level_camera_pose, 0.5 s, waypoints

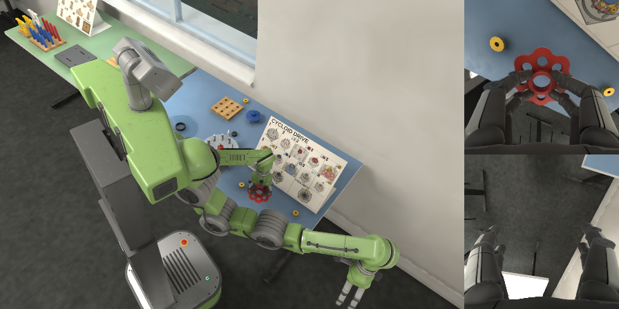R 420 1117 377, 0 100 0, 43 0 90, 126, tips 18 -74 147, 18 74 147, -18 74 147, -18 -74 147. L 181 1386 896, 1 100 0, 99 -1 -16, 27, tips 19 21 146, 18 -22 145, -18 -20 145, -18 20 145. Base. Camera 1462, 3 78 63, 100 -4 0
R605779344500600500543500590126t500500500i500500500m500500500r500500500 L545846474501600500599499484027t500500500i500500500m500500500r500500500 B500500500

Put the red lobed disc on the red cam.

L522821507500600500598500521012t499485494i500523491m500521492r500478491
